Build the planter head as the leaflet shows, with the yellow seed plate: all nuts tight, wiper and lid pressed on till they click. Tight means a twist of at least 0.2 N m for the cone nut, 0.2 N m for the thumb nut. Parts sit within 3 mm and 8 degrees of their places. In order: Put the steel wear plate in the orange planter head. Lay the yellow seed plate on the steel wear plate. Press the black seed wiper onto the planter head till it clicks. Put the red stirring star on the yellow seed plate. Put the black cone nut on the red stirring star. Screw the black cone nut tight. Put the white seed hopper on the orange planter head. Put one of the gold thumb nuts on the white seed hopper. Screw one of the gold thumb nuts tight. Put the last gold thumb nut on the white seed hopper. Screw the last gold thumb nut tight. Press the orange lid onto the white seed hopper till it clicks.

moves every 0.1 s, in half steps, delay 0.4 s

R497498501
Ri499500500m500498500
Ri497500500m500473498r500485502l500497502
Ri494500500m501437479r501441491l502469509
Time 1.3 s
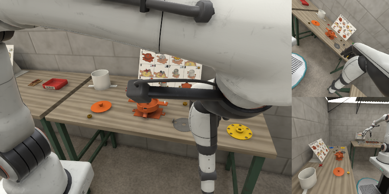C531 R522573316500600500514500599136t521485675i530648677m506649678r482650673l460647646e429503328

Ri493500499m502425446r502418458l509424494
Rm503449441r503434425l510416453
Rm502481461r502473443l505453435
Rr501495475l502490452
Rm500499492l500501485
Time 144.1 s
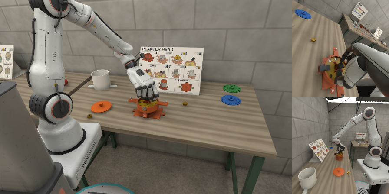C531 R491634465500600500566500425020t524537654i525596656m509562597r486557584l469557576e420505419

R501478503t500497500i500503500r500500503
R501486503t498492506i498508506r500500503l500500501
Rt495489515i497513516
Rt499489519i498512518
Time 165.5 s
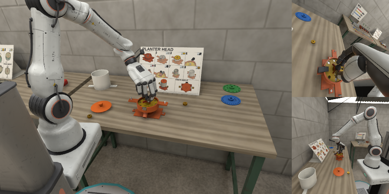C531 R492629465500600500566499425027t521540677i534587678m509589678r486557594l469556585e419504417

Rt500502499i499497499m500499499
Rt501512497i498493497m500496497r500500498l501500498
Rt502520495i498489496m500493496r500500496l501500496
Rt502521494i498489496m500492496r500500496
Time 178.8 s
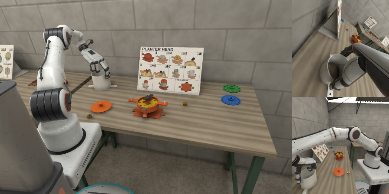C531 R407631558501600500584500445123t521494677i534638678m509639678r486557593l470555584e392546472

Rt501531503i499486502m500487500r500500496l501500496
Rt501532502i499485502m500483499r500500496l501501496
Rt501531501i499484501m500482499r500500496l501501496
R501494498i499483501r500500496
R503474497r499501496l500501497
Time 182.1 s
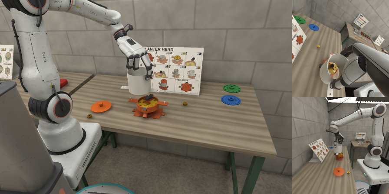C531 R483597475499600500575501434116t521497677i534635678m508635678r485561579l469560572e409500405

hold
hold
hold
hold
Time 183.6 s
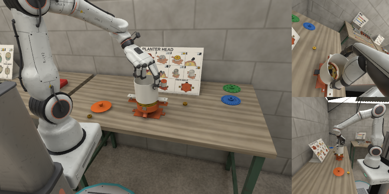C531 R491606465500600500574500432116t521497677i534635678m508635678r485561579l469560572e411501405

R498510499
R499508497
R501508498
R501508498
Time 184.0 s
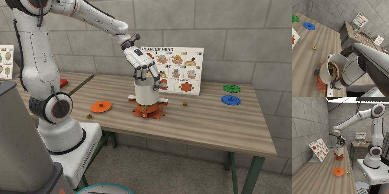C531 R492608465501600499574499432116t521497677i534635678m508635678r485561579l469560572e411501406

R500506500
R500504500
R500504500
hold
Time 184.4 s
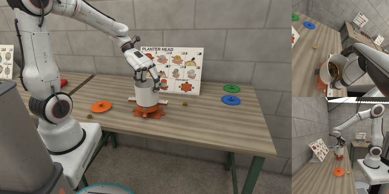C531 R492611465501600499574499432116t521497677i534635678m508635678r485561579l469560572e412501407

R498504499
R498506499
R499508497t502530501i497484501m501482499
R500498500
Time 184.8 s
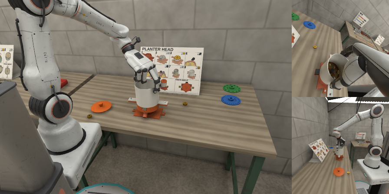C531 R492612465501600500574499432116t521497677i534635678m508635678r485561579l469560572e412501408

R498498499
hold
hold
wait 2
Rt500520502i499490502m501489500
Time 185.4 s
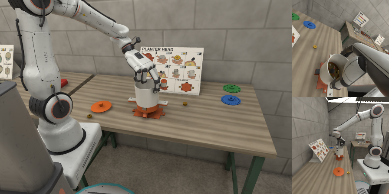C531 R492612465501600500574499433116t522497677i533635678m508634678r485561579l469560572e412501408

Rt500505500i500498500m500497500
Rt500499500i500501500m500501500
Rt500499500i500501500m500501500
Rt500499501i500502500m500502500
Rt500499501i500502500m500502500
Rt500495500i499506500m500508500r500499502l500499502
Rt500493499m500508500r501496505l501497507
Rt500494498i500504500r500498508l501498505
Rt500498500r500499505l501498507
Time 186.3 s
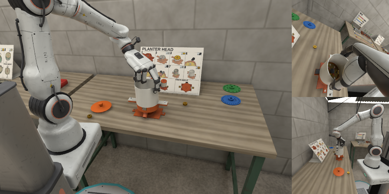C531 R492612465501600499574499432122t521494677i534637678m508636678r485561579l469560572e412501408

Rt500501500r500500503l501499505
Rt500502501r500500503l501498504
Rr500500503l501500502
Rr500500503l501500502
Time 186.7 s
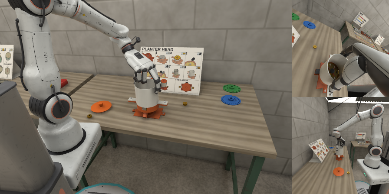C531 R492612465501600499574499432136t521487676i533644678m508645678r486557585l469557578e412501408

Rr500500503
Rr500500503l500500501
hold
hold
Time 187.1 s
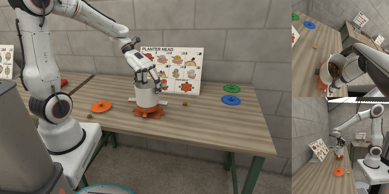C531 R492612465501600499574499432136t521487676i534645678m508645678r486557589l470555583e412501408

R501476498
R503456499500498500500
R516452503503486499500m501500500
R530464506503476499500
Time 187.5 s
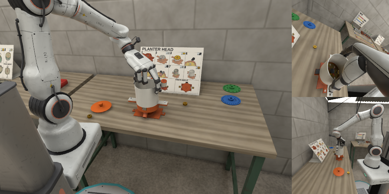C531 R492612465501600499574499432136t521488676i534645678m508645678r486557593l470556585e412501408

R538474507503472499500
R536482506503474499500
R528486506503478497500
R518490502503486497500
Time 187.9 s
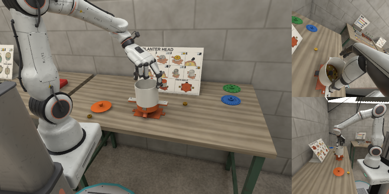C531 R494604466501600501578499438136t521488676i534645678m509645678r486557594l470556585e410500404

R506496500501494498500
R501498498501498498500
hold
hold
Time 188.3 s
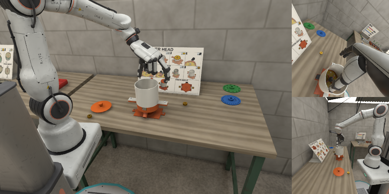C531 R501600467502600502588500453136t521488676i534645678m509645678r486557594l470556585e409500401

R500500500
Ri498501500m499491500
Rt500499499i494502499m498460491
Rt500497499i491503498m498428461
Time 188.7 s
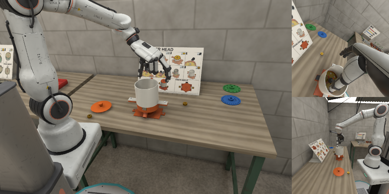C531 R502600467502600503589499454136t521488676i534645678m509645678r486557594l470556585e408500400

Ri491503498m500436438
Rm501467449
Rt500499500m501491472
Rm501498488
hold
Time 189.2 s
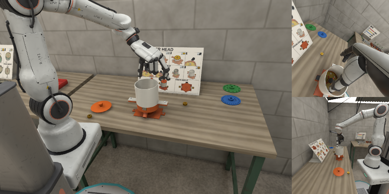C531 R502600467502600503589499454119t521488676i529644678m508612672r486557594l470556585e408500400

hold
R510482501500492500500t500503501i499498501
R522466504502482501500t500508502i499493501
R534452506503474499500t500511501i500489500
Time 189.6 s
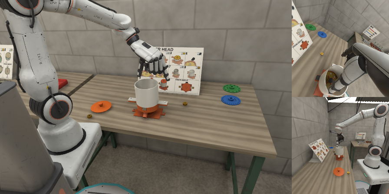C531 R502600467502600503589499454098t521484675i522645677m508562610r486557594l470556585e408500400

R540450506505470498500t500512501i500489500
R542460508504468499500t500510500i500490500
R543476509504466499500t500510500i500488500
R543498509505466498500t500510500i500489500
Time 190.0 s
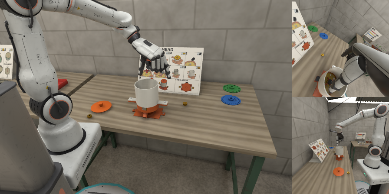C531 R504596468502600503592499460092t521488676i521641678m509562606r486557594l470556585e408500399

R544516507507468498500t500510500i500490500
R544538507507468498500t500509500i500489494
R544556507507468498500t500509500i500489488
R543572509507468498500t500508498i501489480
